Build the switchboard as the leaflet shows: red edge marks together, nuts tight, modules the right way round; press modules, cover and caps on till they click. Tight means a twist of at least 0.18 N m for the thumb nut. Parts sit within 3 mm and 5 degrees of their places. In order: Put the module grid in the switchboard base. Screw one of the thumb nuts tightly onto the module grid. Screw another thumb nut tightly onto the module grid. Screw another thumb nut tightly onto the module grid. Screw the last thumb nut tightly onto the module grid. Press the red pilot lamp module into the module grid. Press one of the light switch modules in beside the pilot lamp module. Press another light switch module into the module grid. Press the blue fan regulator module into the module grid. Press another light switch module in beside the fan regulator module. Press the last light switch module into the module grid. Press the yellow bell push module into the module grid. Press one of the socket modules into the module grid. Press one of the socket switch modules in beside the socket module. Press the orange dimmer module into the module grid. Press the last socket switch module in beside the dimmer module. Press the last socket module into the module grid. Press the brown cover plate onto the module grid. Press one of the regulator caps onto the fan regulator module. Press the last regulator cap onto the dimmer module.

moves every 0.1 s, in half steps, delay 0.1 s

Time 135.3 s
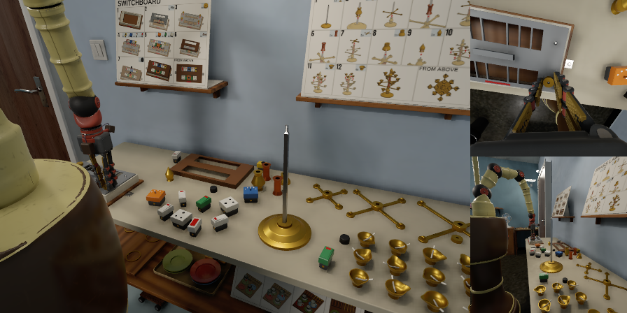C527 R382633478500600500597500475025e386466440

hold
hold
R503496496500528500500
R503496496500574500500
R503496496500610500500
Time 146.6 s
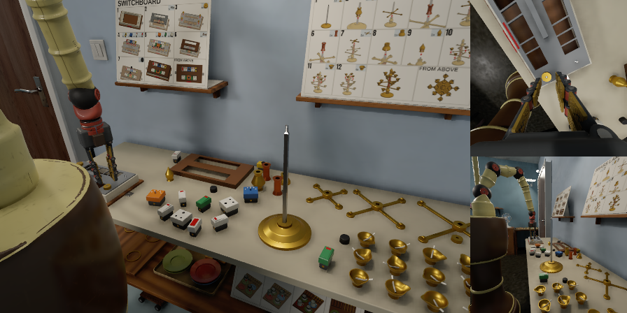C527 R385626477499600500578500562033e388460437

R596484479500504500500
R609490478500506500500
R616494473498506498500
R618494473498506498500
R617494475500506498500
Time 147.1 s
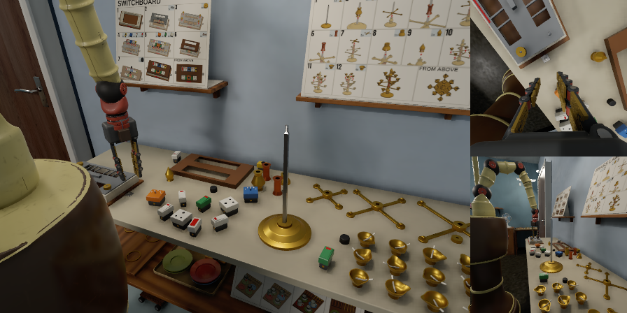C527 R409622473499600500581501558038e404456433

R617496475500506498500
R617496475500506498500
R617496477498506498500
R617496477498506498500
R615496475500506498500
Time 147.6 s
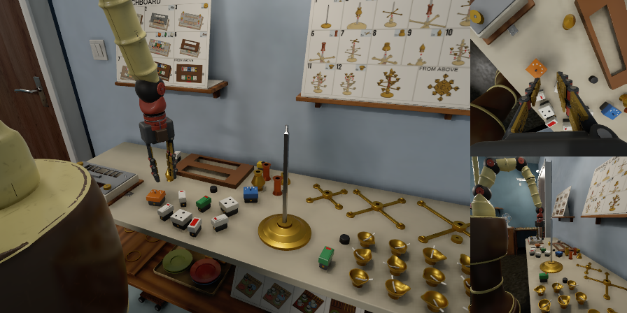C527 R442622467499600500584501554038e427457427

R616494473500506498500
R615494475500506498500
R615496477498506498500
R615498479498506498500
R615496479498506498500
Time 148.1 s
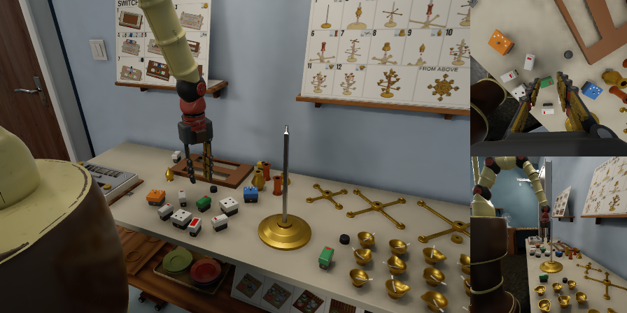C527 R469621462498600500587501549038e441459422

R613494476500506498500
R615492479501506496500
R612492480501506496500
R612492480498506498500
R612492480498506498500
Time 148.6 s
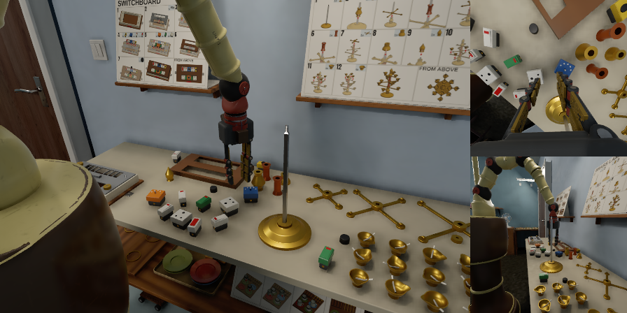C527 R502620457499600501590501544038e459465415

R606492479
R594492481500504498500
R573492484500504498500
R547494489
R524494495
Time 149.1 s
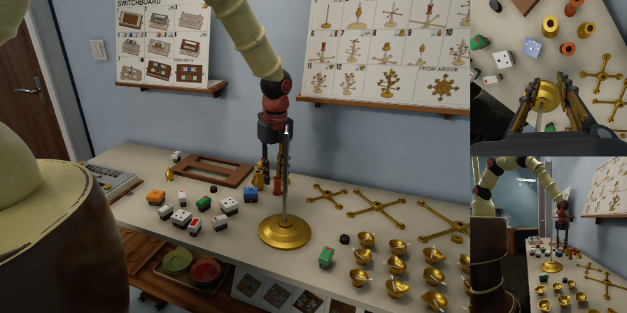C527 R525619453499600500591501541038e469471411

R507496497
hold
R498496500500502498500
hold
hold
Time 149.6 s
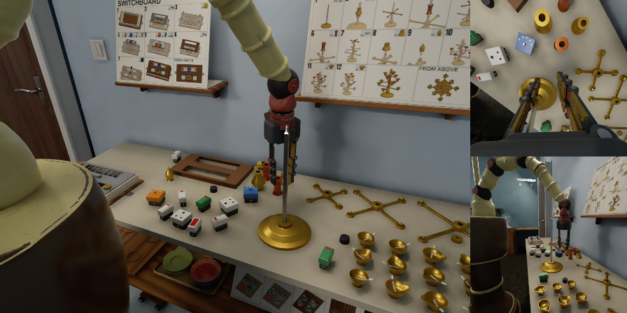C527 R528619452500600500592500540038e470472411

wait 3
R494496499
hold
R494494499
Re512502511
hold
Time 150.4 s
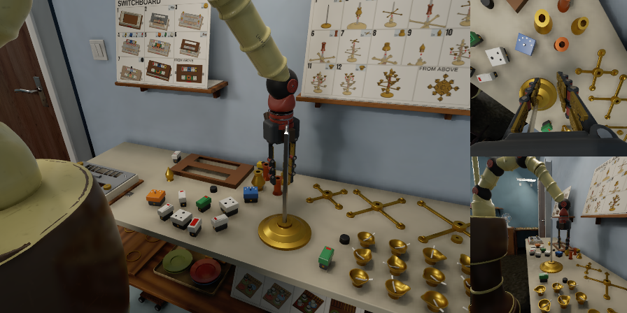C527 R528619452500600500592500540038e470472411

hold
B500497500
B498490500
B497482500
B496474500
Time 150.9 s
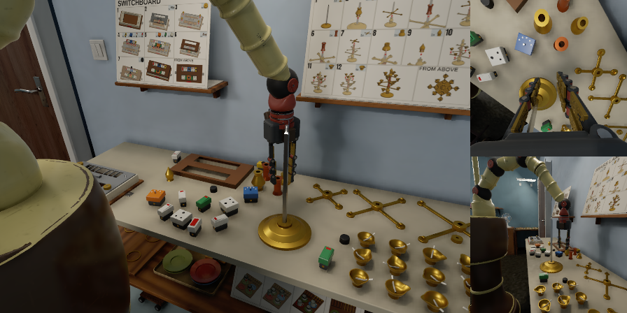C527 R528619452500600500592500540038e472471411

B495467500
B493460500
B492455500
B491450500
B491446500
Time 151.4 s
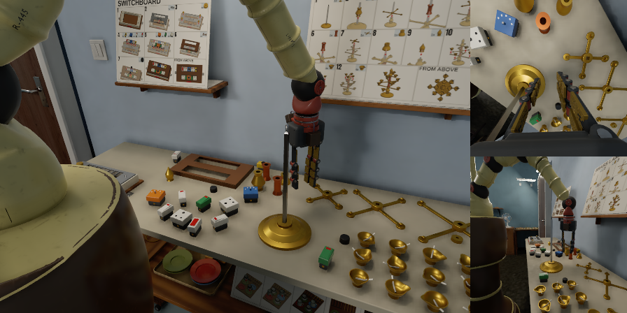C527 R547619443500600500592500540038e492471400

B491444500
B490443500
B490442500
R496496499 B490443501
B491445500
